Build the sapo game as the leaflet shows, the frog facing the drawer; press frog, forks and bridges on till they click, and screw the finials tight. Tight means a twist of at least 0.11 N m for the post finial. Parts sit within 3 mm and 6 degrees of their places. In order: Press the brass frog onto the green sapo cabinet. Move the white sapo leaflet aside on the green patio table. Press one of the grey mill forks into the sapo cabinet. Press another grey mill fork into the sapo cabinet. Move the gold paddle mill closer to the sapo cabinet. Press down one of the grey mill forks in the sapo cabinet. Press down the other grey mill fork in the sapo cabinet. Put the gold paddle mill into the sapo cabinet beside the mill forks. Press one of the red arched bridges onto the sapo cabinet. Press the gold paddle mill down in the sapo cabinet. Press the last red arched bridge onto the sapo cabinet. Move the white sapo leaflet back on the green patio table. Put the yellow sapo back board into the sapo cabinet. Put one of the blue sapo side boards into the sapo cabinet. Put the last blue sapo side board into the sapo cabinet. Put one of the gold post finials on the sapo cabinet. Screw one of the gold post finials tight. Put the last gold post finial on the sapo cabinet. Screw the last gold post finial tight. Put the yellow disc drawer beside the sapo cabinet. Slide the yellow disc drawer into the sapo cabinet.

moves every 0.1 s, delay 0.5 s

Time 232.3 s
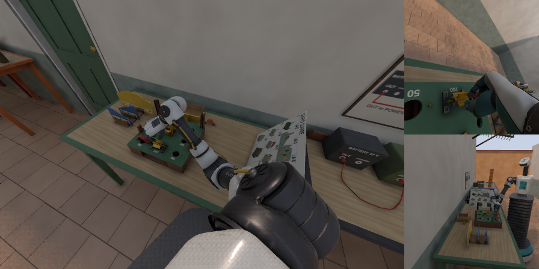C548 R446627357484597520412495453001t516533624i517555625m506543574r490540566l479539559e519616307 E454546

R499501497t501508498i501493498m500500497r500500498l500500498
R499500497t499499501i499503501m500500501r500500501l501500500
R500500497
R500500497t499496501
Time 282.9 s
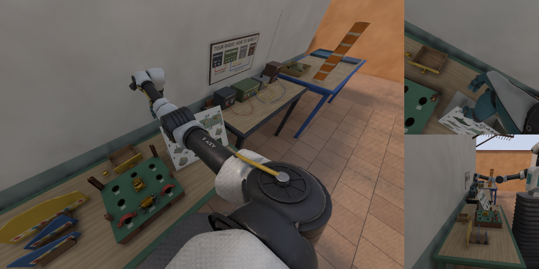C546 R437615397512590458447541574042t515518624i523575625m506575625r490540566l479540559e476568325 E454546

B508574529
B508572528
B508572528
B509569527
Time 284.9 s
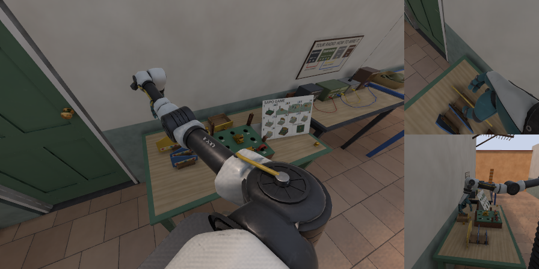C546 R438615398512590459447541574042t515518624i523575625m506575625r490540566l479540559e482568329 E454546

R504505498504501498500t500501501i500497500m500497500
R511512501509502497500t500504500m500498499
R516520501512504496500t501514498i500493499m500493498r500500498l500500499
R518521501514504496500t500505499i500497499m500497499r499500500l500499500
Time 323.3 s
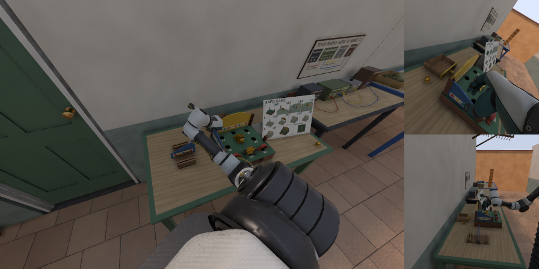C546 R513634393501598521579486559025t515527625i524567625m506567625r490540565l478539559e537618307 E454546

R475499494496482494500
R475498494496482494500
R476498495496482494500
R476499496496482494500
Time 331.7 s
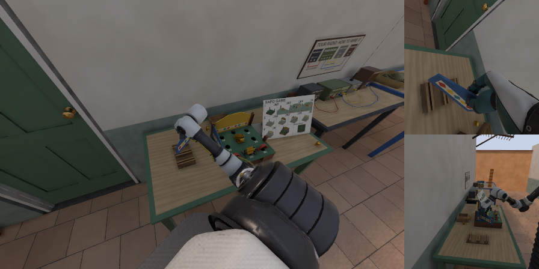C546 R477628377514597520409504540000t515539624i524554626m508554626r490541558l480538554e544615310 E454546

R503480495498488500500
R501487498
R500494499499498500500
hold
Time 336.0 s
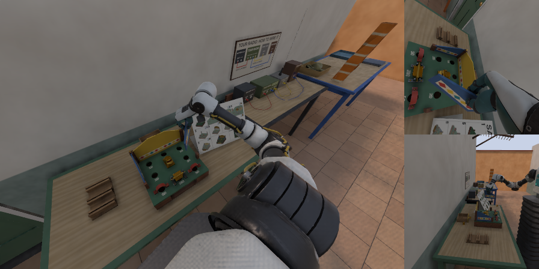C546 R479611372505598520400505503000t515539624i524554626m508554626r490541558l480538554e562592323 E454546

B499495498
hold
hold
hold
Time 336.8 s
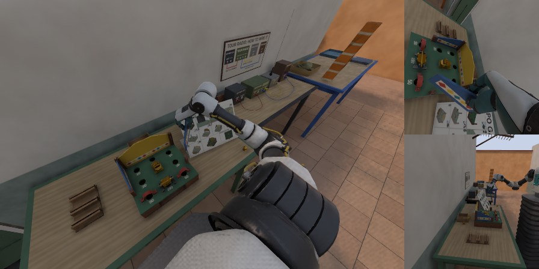C546 R479611372505598520400505503000t515539624i524554626m508554626r490541558l480538554e562593323 E454546

R485510503501486503500
R483511504502483503500
R483512506502482504500
R483512507502481504500
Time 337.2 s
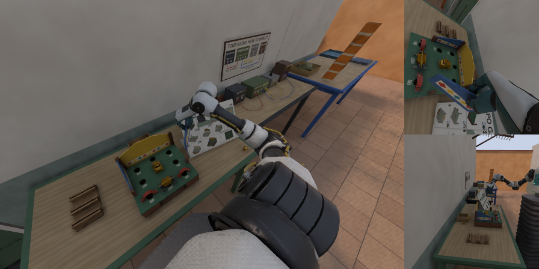C546 R479612372504598520400504501000t515539624i524554626m508554626r490541558l480538554e561593323 E454546

R484512507502481504500
R484512506502481504500
R484512505502482504500
R485510505502483503500
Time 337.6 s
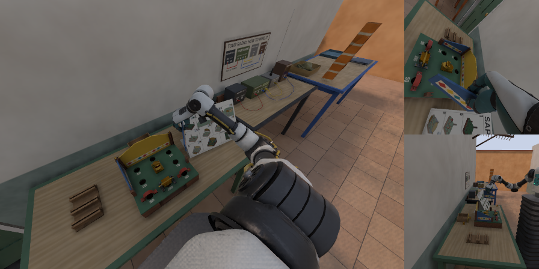C546 R473617374495597522402500478000t515539624i524554626m508554626r490541558l480538554e552600323 E454546

R487508504502485503500
R489506502501488503500
R494503500
R498499499501498500500
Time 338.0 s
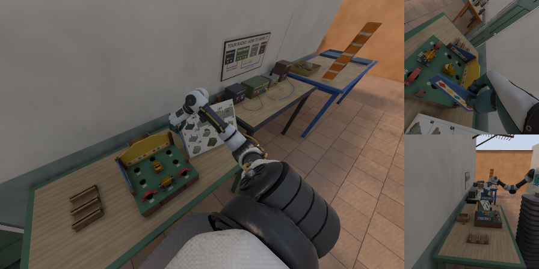C546 R466622377483596521412495453000t515539624i524554626m508554626r490541558l480538554e540603323 E454546

hold
hold
hold
hold
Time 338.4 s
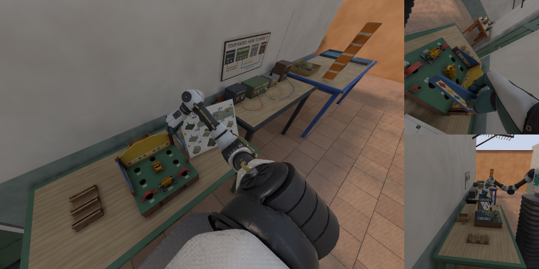C546 R461626379476595519421493439000t515539624i524554626m508554626r490541558l480538554e532604324 E454546

hold
R501498499
hold
R502498498
R501498498
hold
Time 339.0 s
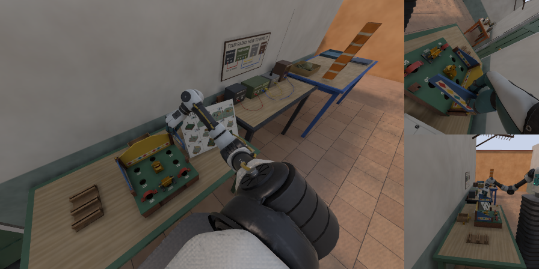C546 R461626379477595520421494439000t515539624i524554626m508554626r490541558l480538554e532604324 E454546

hold
R500501499
R501504499
R501505499500500501500
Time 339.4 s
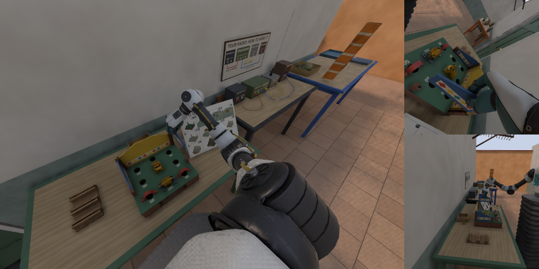C546 R461626379477595520421494439000t515539624i524554626m508554626r490541558l480538554e532604324 E454546

R501503499
R501503499
R501502499
R500501498
hold
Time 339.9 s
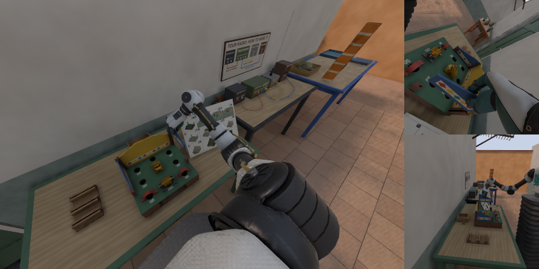C546 R462627379477595520421493439000t515539624i524554626m508554626r490541558l480538554e532604324 E454546

R498499498
R498499498
R498500498
R500500498
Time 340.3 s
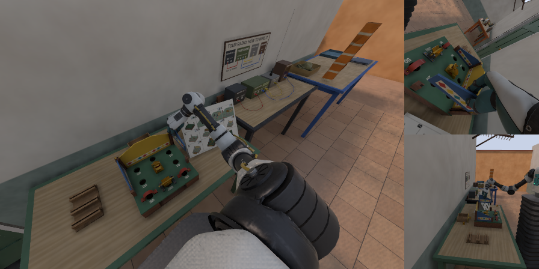C546 R462629380476595520421493439000t515539624i524554626m508554626r490541558l480538554e533604324 E454546

R501500499
hold
R501499499
hold
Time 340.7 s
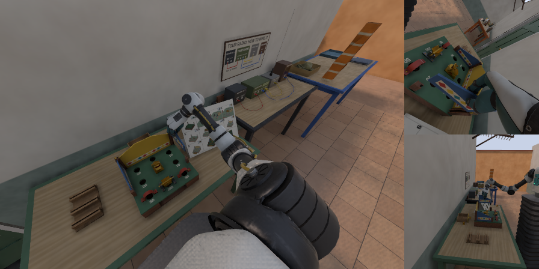C546 R461629379476595520421493439000t515539624i524554626m508554626r490541558l480538554e533605323 E454546

hold
R500498499
hold
R499501499
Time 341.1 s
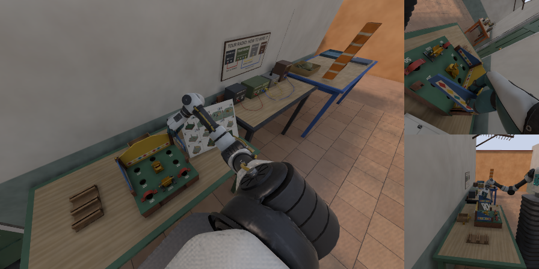C546 R462630379476595520421493439000t515539624i524554626m508554626r490541558l480538554e533605323 E454546

R499507499
R499513499500500501500
R500516499
R500517499501500501500
R500516499
R499512499
R499507499
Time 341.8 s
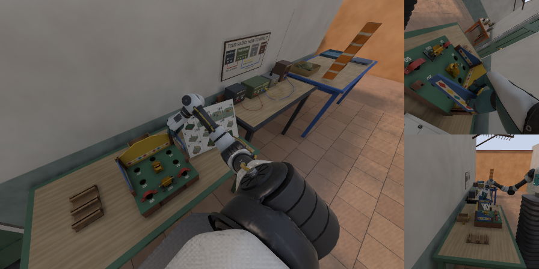C546 R461633380476595520421493439000t515539624i524554626m508554626r490541558l480538554e532606323 E454546

R499503499
hold
hold
hold
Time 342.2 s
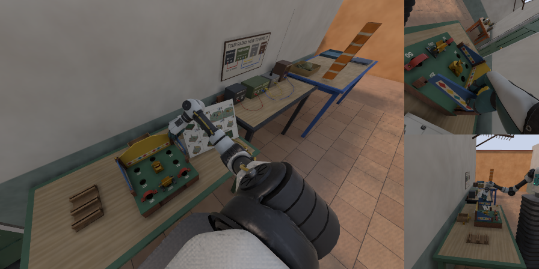C546 R461640380475595520421492439000t515539624i524554626m508554626r490541558l480538554e531608321 E454546

R500500499
R500502499
R500503499
R500502498
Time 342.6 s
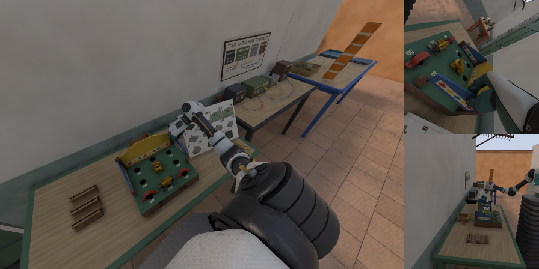C546 R461642380475594521421492439000t515539624i524554626m508554626r490541558l480538554e531608320 E454546

R500501498
R500500498
R499500498
R499501498
R499500499500500499500
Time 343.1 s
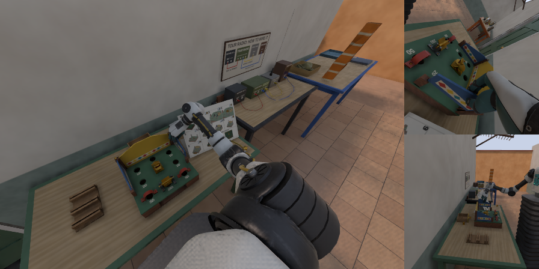C546 R461644380475594521421492439000t515539624i524554626m508554626r490541558l480538554e531608320 E454546

hold
R500500499499500500500
hold
R500500498
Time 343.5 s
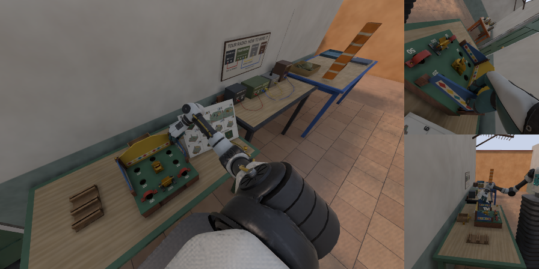C546 R461645380475595521421492439000t515539624i524554626m508554626r490541558l480538554e530608320 E454546

hold
hold
hold
hold
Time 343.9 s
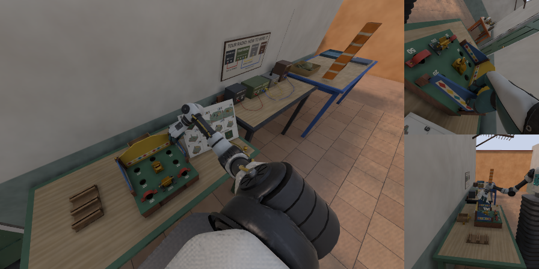C546 R461646380475595520421492439000t515539624i524554626m508554626r490541558l480538554e530608320 E454546

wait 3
R500504498
R500510498499499501500
R500514498
R499513498
R499513498
R500512498
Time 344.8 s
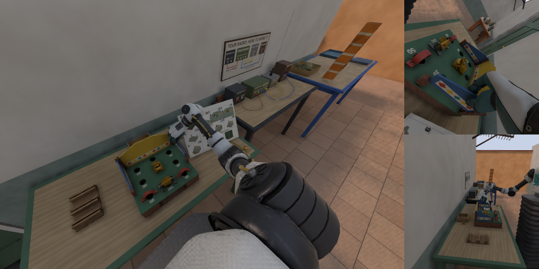C546 R461646380475595520421492439000t515539624i524554626m508554626r490541558l480538554e530609320 E454546

R500510498
R500508498
hold
hold
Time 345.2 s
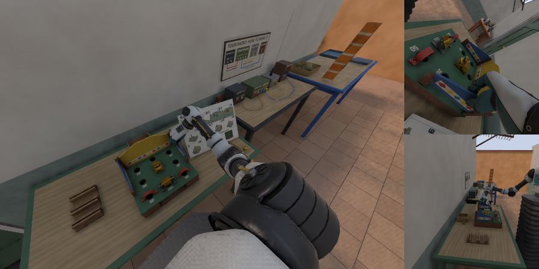C546 R461652380474595518422491438000t515539624i524554625m508554626r490541558l480538554e528609319 E454546

hold
R499499498500500499500
hold
R499500498
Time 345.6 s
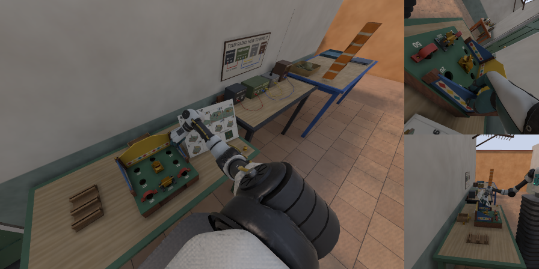C546 R461656380474595518422490438000t515539624i524554625m508554626r490541558l480538554e527610319 E454546

R499501498
R499503498
R499504498
hold
hold
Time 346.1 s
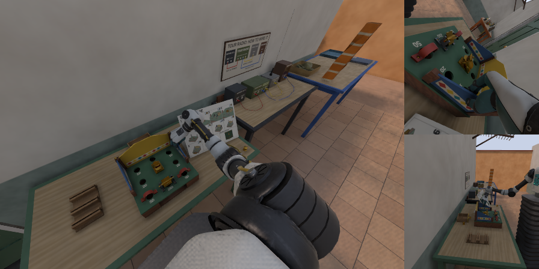C546 R461656380475595519422491438000t515539624i524554625m508554626r490541558l480538554e527610319 E454546

R499503498500500499500
R498500498
R498500498501500499500
hold
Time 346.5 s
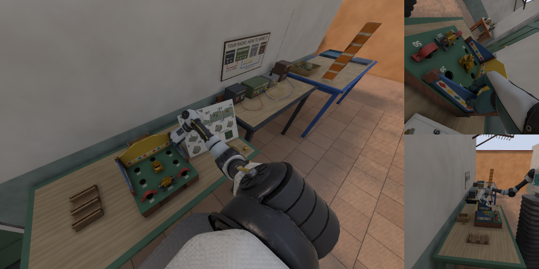C546 R461656381474595519422491438000t515538624i524553625m508554625r490541558l480538554e526610319 E454546

hold
R499502498
hold
hold
R499500498t501513495i498494498m499494497l500500501
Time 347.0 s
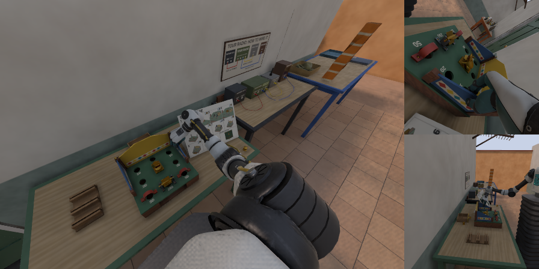C546 R461656380475595520422493438000t515538624i524553625m508554625r490541558l480538554e526610318 E454546

R500498498t500501500i500501500m500499500l500500501
R500497498t500498500i500502500m500502500l501500500
R500497498t500497500i500504500m500504500l501500500
R500496498t500491499i501511499m501512499r500500502l500500501
R501494497t500488499i500511500m499512500r500498503l500500503
R503485495t500492500r500499506
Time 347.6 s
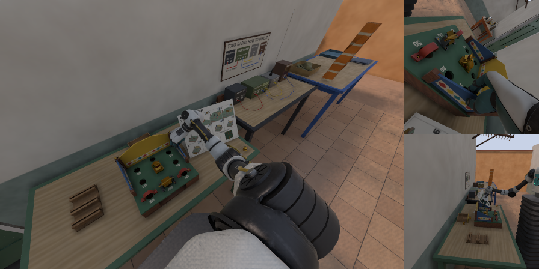C546 R461656380475595520422493438002t515537624i524554626m508554626r490541558l479538554e527610318 E454546

R506474493t500498500m498503500
R510462492m499500500l500500501
R513456492500501500500r500500502l500501501
R519460491497504500500r500500502
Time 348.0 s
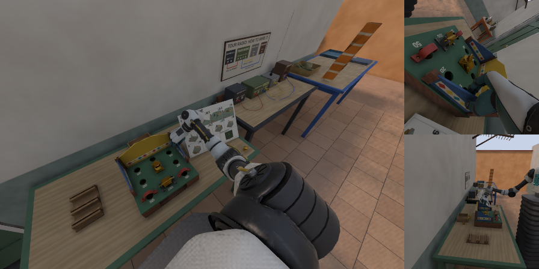C546 R461655380476595520422493438020t515529624i524563625m509564625r490540560l479538555e528610318 E454546

R524471490493507500500l500501501
R526496494490510500500r500501501l500500501
R527516499488513499500l500500501
R527528503488514499500
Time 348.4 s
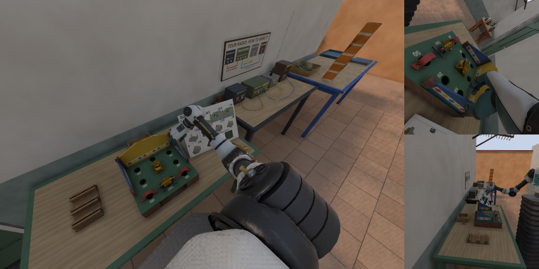C546 R465642377476595520421493439025t515526624i524566625m507567625r490540565l479538558e537608319 E454546

R527528505489515499500
R529527505490516499500
R529525504491516499500
R531524505491516498500
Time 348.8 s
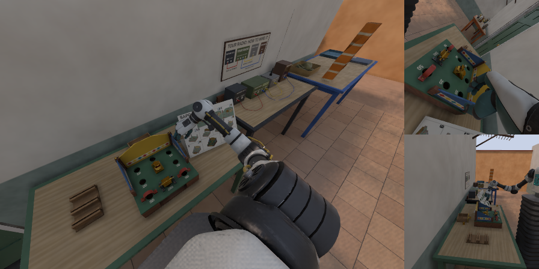C546 R475639375479597511414487451025t515527624i524566625m507567625r490540566l478538559e551603320 E454546

R532524506492516498500
R534523506493517498500
R535523506493517498500
R538521508494518497500
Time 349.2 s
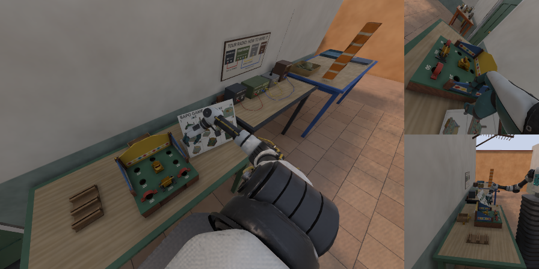C546 R487651377481598501405482474025t515527624i524566625m507567625r490540566l478539559e560600318 E454546

R538519509494517497500
R541516509495517497500
R542514508496518497500
R544512508497518496500
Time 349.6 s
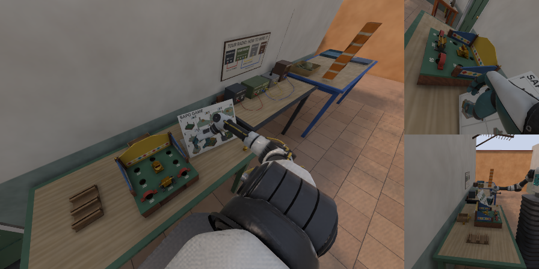C546 R501661379483598494401483499025t515527624i524566625m507567625r490540566l478539559e567597316 E454546

R545510508498518496500
R547509510498518495500
R548506511499518495500
R548504511500518495500
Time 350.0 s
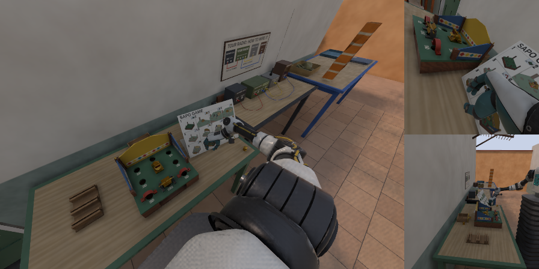C546 R518669383485598490404488525025t515527624i524566625m507567625r490540566l478539559e574592315 E454546

R550502511501518495500
R551501511501518495500
R550500511502518495500
R549497510503517495500
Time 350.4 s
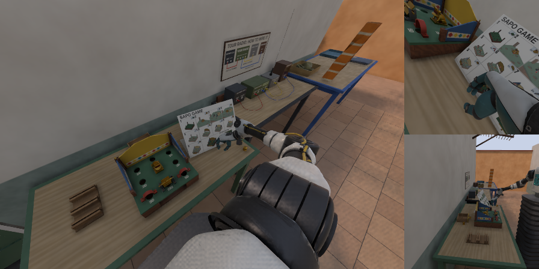C546 R537673387489599491413495549025t515527624i524566625m507567625r490540566l478539559e579586314 E454546

R546494509503515495500
R538492508503512495500
R529493506502510496500
R516494503
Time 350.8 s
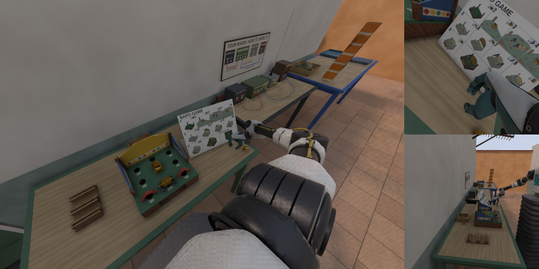C546 R558674393493600494428499570025t515527624i524566625m507567625r490540566l478539559e583580314 E454546

R505497500501502499500
hold
R498498498500500499500
hold
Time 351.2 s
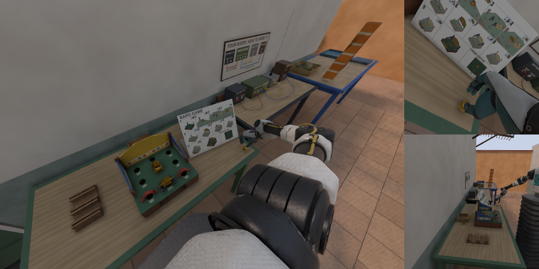C546 R575673397499600499443500582025t515527624i524566625m507567625r490540566l478539559e584575315 E454546

R499497499
hold
hold
Rt500499501i500502501
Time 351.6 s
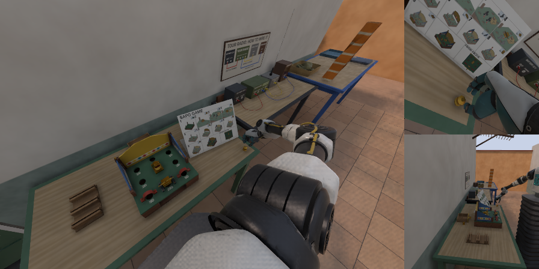C546 R577673397499600500444500583025t515527624i524566625m507567625r490540566l478539559e585575315 E454546

Rt500491502i499512502m499492494
Rt500478502i497526502m498481478
Rt500468499i494532499m499479462
Rt501471497i495526496m502486462
Ri494514496m502495475
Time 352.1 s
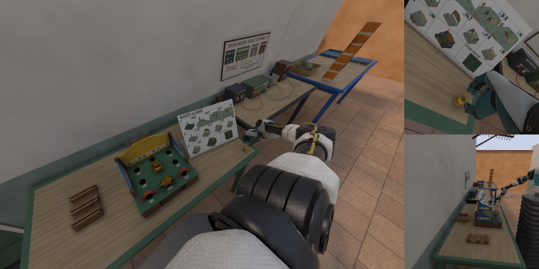C546 R577673397500600500444500583025t515526624i524567626m507567625r490540566l478539559e585575315 E454546

Rm500498490
Rt500497499m500500495
Rm500501496
R499504499t500516501i500489502m500501497
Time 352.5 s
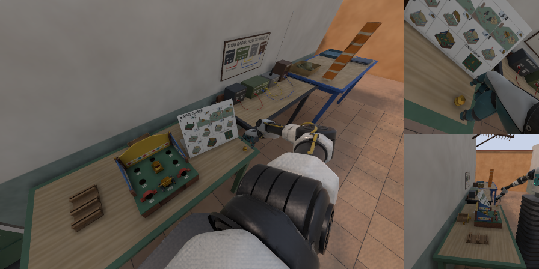C546 R577673397500600500444500583061t515496625i519600626m506544588r490540566l478539559e585575315 E454546

R499516500
R499526500t500515501i500487501
R498529499t500512500i500489500
R497523498t500512500i500490500
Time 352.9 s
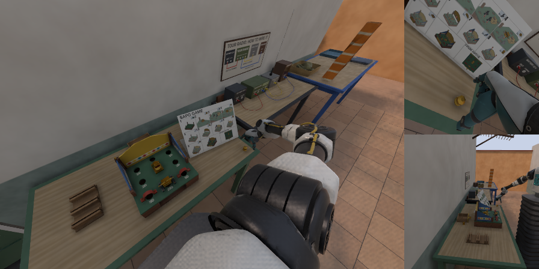C546 R577673397500600499444500583071t515488623i515606624m506543577r490540566l478539559e585575315 E454546

R497510497t500506500i500489500
R498500498t500504500i500495500
Rt500502500i500496500
Rt500501500i500498500
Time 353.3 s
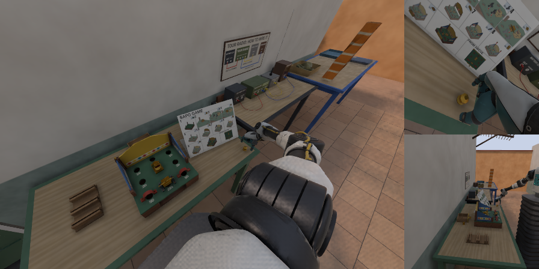C546 R577681398499600499444500583048t516505625i515592626m506543574r490540566l478539559e580584314 E454546

Rt500509499i501489499m500500498r500500498l501501499
Rt500504499i500495499m500500499r500500499l501501500
R498496498t500514498i501487498m500500498r500500498l500501499
R497495498t499496500i499505500m500500501r500500501l500500501
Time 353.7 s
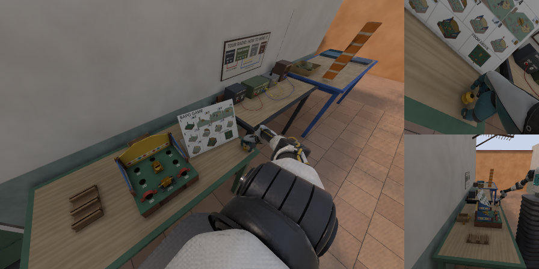C546 R577686397500600499444500583033t515514625i515581626m506543574r490540566l478539559e573592315 E454546

hold
Ri499508501
hold
hold
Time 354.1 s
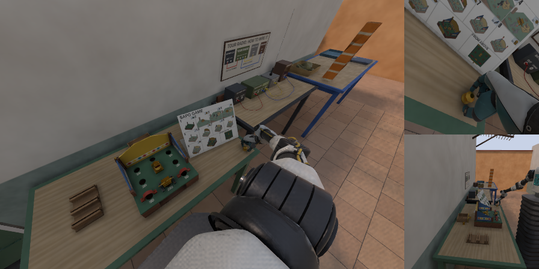C546 R577686398500600499444500583023t516520624i516573625m506543573r490540565l479539559e573592315 E454546

Rt500506500i500495500
hold
Ri500495500
Rt500503500i500495500
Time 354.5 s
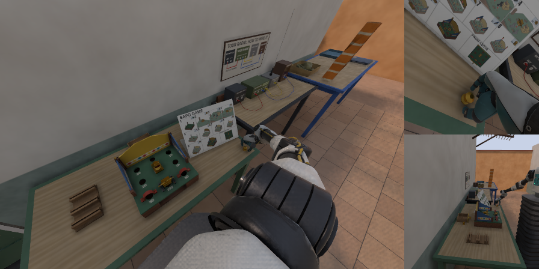C546 R577685398500600500444500583029t514516624i515578625m506543574r490540566l479539559e574591315 E454546

Rt500503500i500495500
Ri500495500
Rt500503501i500495500
Rt500503500i500495500
Rt500504500i500494500
